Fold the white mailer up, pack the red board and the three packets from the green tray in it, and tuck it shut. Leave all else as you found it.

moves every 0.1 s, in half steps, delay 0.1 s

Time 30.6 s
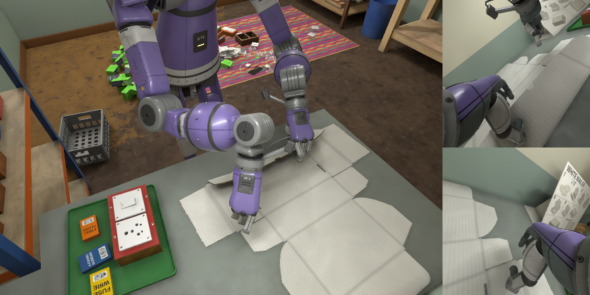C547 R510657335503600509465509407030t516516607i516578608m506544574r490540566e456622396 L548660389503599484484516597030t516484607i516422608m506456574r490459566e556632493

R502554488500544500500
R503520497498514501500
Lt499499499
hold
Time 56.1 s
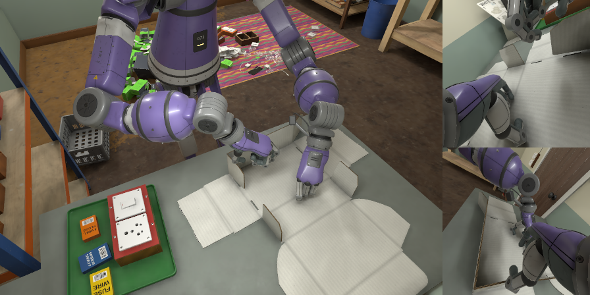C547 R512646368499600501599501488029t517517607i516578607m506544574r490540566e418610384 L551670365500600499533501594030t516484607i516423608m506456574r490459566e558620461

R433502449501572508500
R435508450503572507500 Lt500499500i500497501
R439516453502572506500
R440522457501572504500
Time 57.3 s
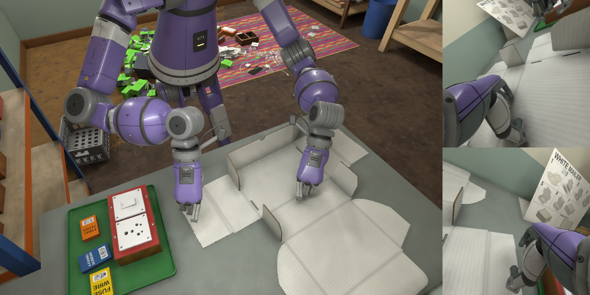C547 R478658344502600509485509402029t516517607i516578607m506544574r490540566e411618393 L551670365500600499533501594029t516484607i516423608m506456574r490459566e558620461

R489540478501572502500e560526504
R493530483501558502500
R499516492501528502500
hold
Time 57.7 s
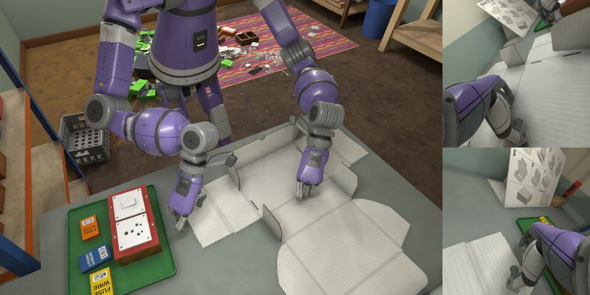C547 R476663341505600508449509415029t516517607i516578607m506544574r490540566e419621394 L551670365500600499533501594030t516484607i516423608m506456574r490459566e558620461

hold
Li499498501
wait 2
R503502492 Lt499500500
hold
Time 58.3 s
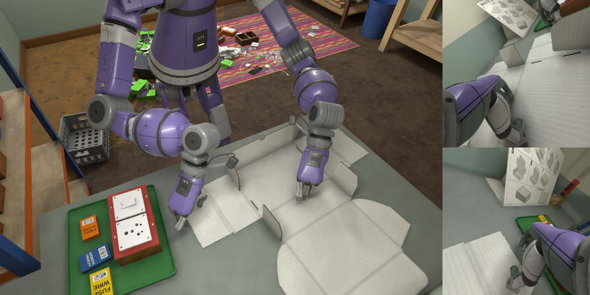C547 R476664341504600508448509415029t516517607i516578607m506544574r490540566e420622394 L551670365500600499533501594029t516484607i516423608m506456574r490459566e558620461

hold
hold
R501524497
R501542497
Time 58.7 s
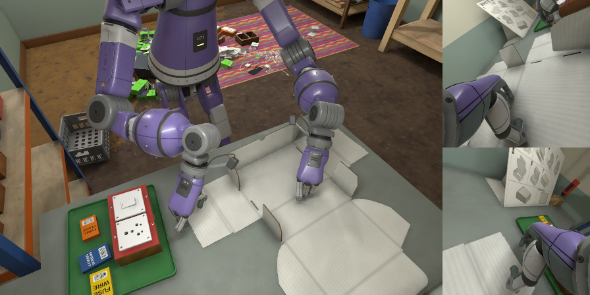C547 R476665340504600508448509415029t516517607i516578607m506544574r490540566e421622394 L551670365500600499533501594029t516484607i516423607m506456574r490459566e558620461

R501542497
R506528498
R510516503
R515508505i500500501
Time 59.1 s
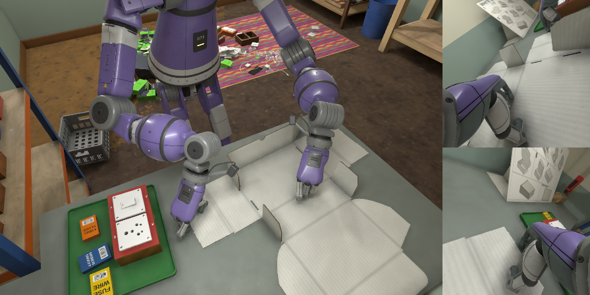C547 R477671341504600507448509415029t516517607i516578606m506544574r490540566e422623396 L551670365500600499533501594029t516484607i516423607m506456574r490459566e558620461

R518508508 Lt499500501
R518506508i500499502
R513500506504500499500
R510494505507498497500
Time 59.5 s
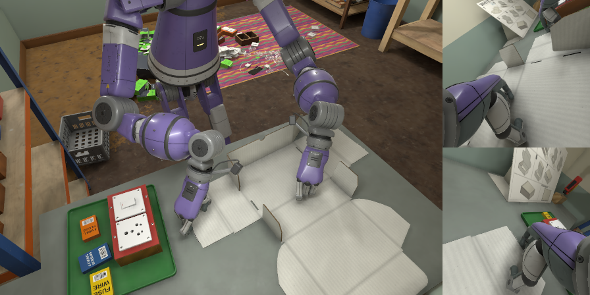C547 R478670342504600507448508415031t516517607i515581608m506544574r490540566e423624396 L551670365500600499533501594029t516483607i516422607m506456574r490459566e558620461

R509484501510498494500i501494500
R508478499514498492500i501492499
R508484499510498494500i501491498
Ri501490498
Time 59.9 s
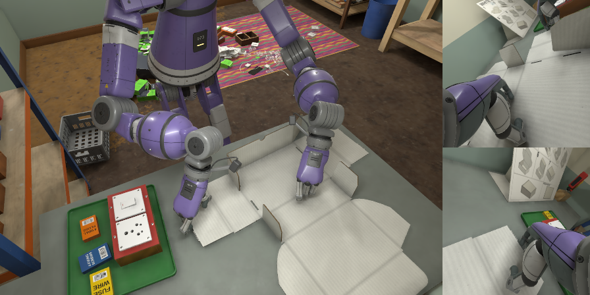C547 R479666342508599514448516416032t516517607i515583609m506544574r490540566e423623395 L551670365501600499533500594029t516484607i516422607m506456574r490459566e558620461

R507500502i502489497
Ri502488497
Ri502488497 Lt498500501
Ri502487497
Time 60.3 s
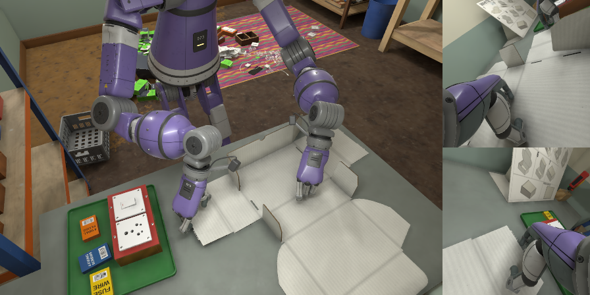C547 R479666342508599514448517416031t516517607i515582608m506544574r490540566e423623395 L551670365500600499533500594029t516484607i516423607m506456574r490459566e558620461

R510502503504498499500
R515488505510494494500i502486496
R520472507520490490500
R526464511523484487500i502486496 Lt498500501
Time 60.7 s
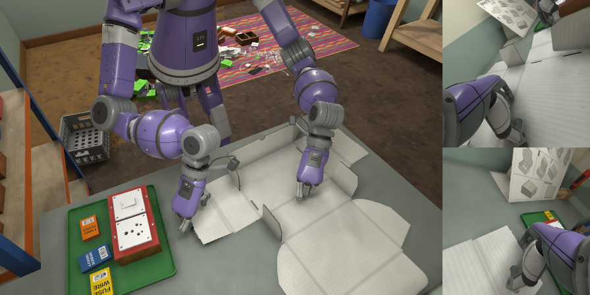C547 R479662342511597521451523416031t516517607i515581608m506544574r490540566e423622393 L551670365501600499533500594029t516484607i516423607m506456574r490459566e558620461

R531466514525482486500i502485496e505484481
R529484512518486491500e506490487
R520498507i502488498 Lt498500501
R516508507506494498500i501492500
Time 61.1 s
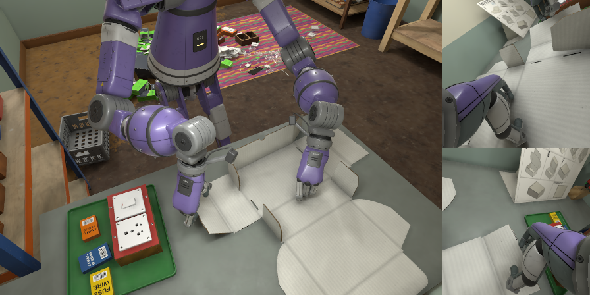C547 R482656344515594531458534416026t516517607i517571603m506544574r490540566e423619390 L551670365501600499533500594029t515484607i516422607m506456574r490459566e558620461

Ri500496502
Ri500500502
R504504499i499502502
Ri499503502
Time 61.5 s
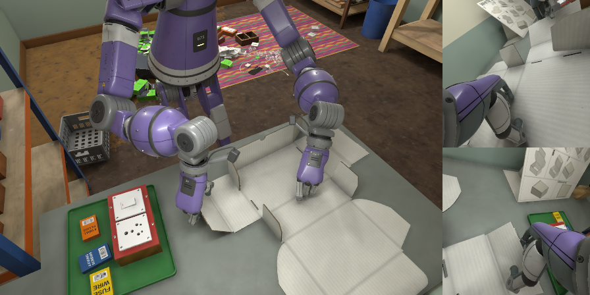C547 R483657345515593533460536416025t516517607i517569606m506544574r490540566e424619391 L551670365500600499533501594029t515483607i516422607m506456574r490459566e558620461

Ri499504501
Ri499504501
Ri499504500
Ri500503500
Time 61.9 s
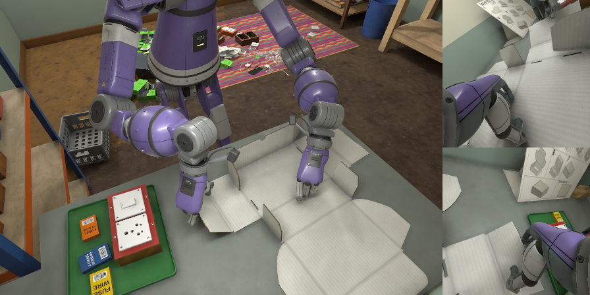C547 R483657345515593533460536416028t516517607i516575608m506544574r490540566e424619391 L551670365500600499533501594029t515483607i516422607m506456574r490459566e558620461

R512492504498492501500i500502500m500499501
R527478513496484501500
R536466520498476501500
R538460521501472502500i500499499
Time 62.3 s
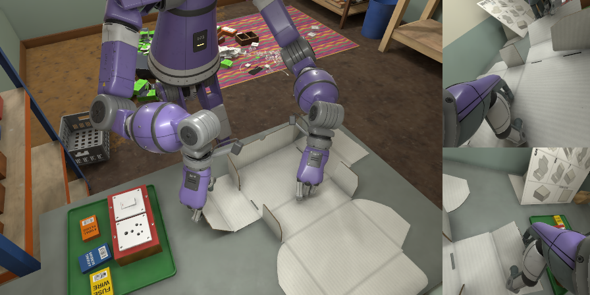C547 R486652348512594532468534412029t516517607i516579608m506543575r490540566e425619390 L551670365500600499533501594029t515483607i516422607m506456574r490459566e558620461

R542456524496470501500 Lt498501501
R546454529488468503500m500501500 Li500499501
R542454541484466502500i500498499
R535452557482466503500
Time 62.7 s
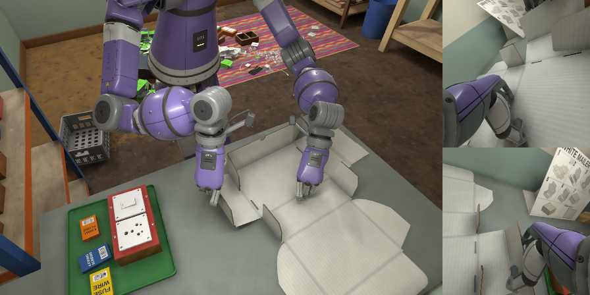C547 R494642355503596526489527404030t516517607i516579607m506543575r490540566e429617387 L551670365500600499533500594029t515484607i516423607m506456574r490459566e558620461

R535460568481466501500
R542474569483466500500i500497500e513496495
R547488570487466499500e517496495
R550494568491464499500 Li500499502
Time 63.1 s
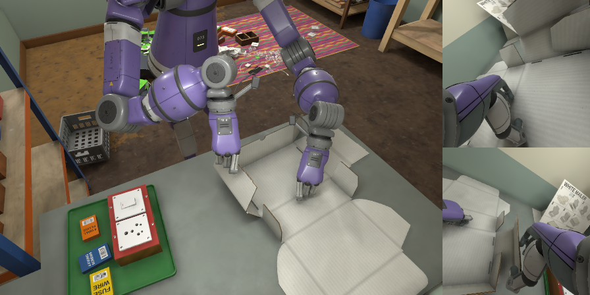C547 R503636370498599513514513402029t516517607i516577607m506544575r490540566e432617387 L551670365501600499533500594029t515484607i516423607m506456574r490459566e558620461

R550506562495464498500
R554518560497460499500i501496500
R551526547499462498500i501496500 Lt498500501
R545528534500464500500 Li499498501
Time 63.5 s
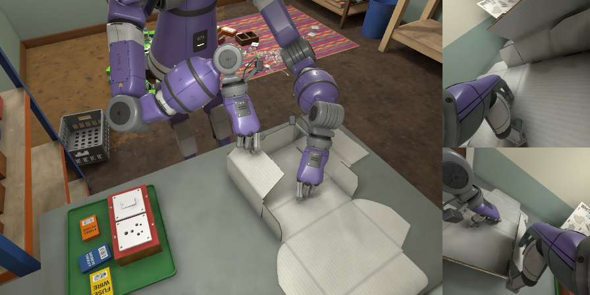C547 R513638382496600508540508409028t516517607i516576607m506544575r490540566e437619388 L551670365500600499533501594029t515484607i516423608m506456574r490459566e558620461

R532524522502472499500
hold
R503506497
Ri500501500
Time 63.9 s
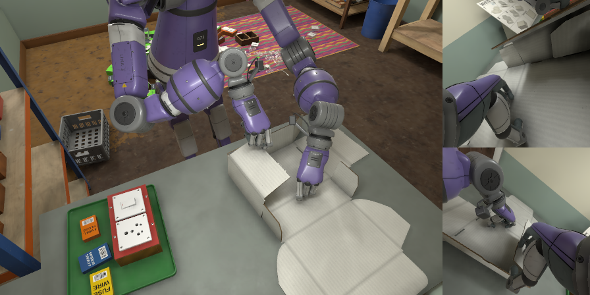C547 R517640386496600507551509414028t516517607i517575607m506544575r490540566e438619389 L551670365500600499533501594029t515484607i516423608m506456574r490459566e558620461

R500504496501500502500
Ri499502500
hold
Ri499502501
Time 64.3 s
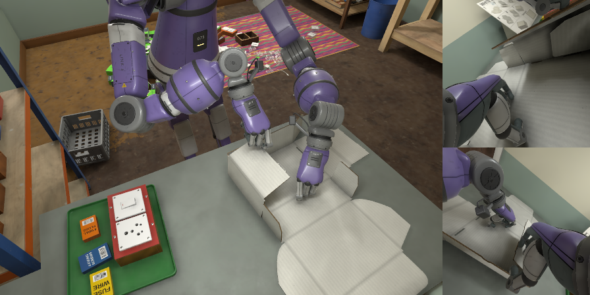C547 R517640386495600507551509414028t516517607i516576607m506544575r490540566e438619389 L551670365500600499533501594029t515484607i516423608m506456574r490459566e558620461

R502502495
R498482490500494500500i499502501
R493458483500484500500 L501528504
R493446481502480499500i499502500e493468471 L505496507
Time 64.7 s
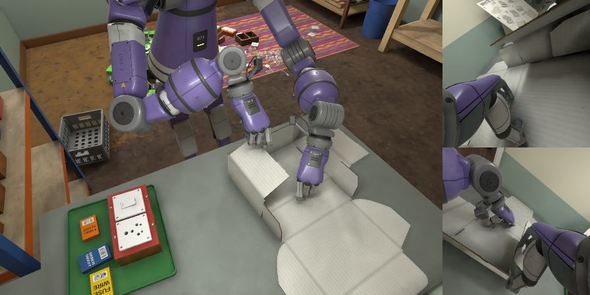C547 R516636384495600507556508417029t516517607i516577608m506544575r490540566e437617387 L551670365500600499533501594029t515484607i516423608m506456574r490459566e558620461

R496446480502480499500e495466472 L511454511503496501500
R522460468497472497500i500500499 L521416520500490500500t500500501
R553484455493464494500i500499500 L527404535498488501500t501500499i500501499
R569508445493460494500 L534416549501484502500t502500499
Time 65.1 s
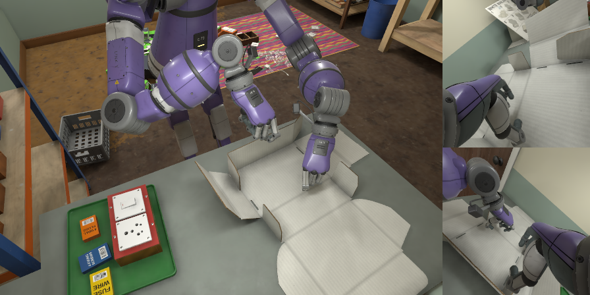C547 R520628377496600504571506430029t516517607i516578607m506544575r490540566e438611382 L554655370501600499527500596030t514484608i516421609m506456574r490459566e564618466

R567518441494458491500 L538424554501480502500
R557538443497454493500 L537436563503478501500
R548560447498450494500 L533448573506478500500i500501500
R539576452499450496500 L526468582509476501500
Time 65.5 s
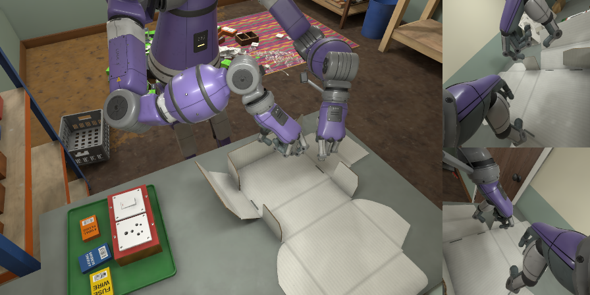C547 R533634365499600500591501458029t516517607i516578608m506544575r490540566e440609381 L562641383500600500512500599030t516484607i516422608m506456574r490459566e571616476

R534584456499454498500 L521486593511474500500
R525592466499466498500 L508504596511476500500
R517598483499480498500 L491518592509480501500e510504580
R507604495 L473532590507484502500
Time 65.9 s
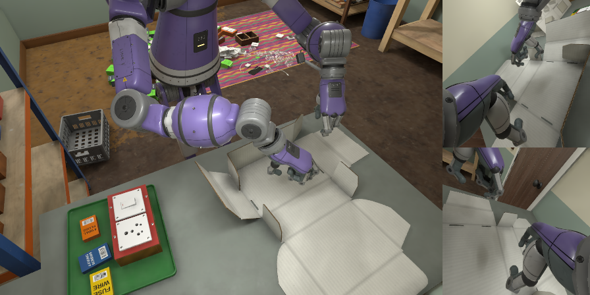C547 R538650358499600500598501481029t516517607i516578608m506544575r490540566e444609381 L564640400500600506497494600030t516484607i516423608m506456574r490459566e574617488

R502604499 L463540587507488502500
R499586503 L458546585507490502500
R499558503 L459548581504490500500
R500538500 L474532553503492501500
